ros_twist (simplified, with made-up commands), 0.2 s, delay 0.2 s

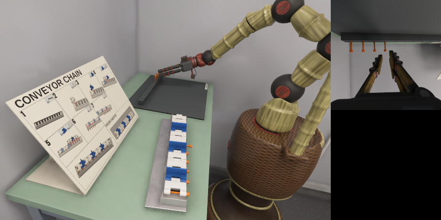R 655 -131 101, 89 23 -38, -25 97 0, 22. Camera 310 915 485, 24 -83 -51, -95 -32 6

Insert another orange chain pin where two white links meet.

twist: {linear: {x: 0.009, y: 0.002, z: -0.015}, angular: {x: 0.00, y: 0.00, z: 0.00}}
gripper: {position: 0.022}
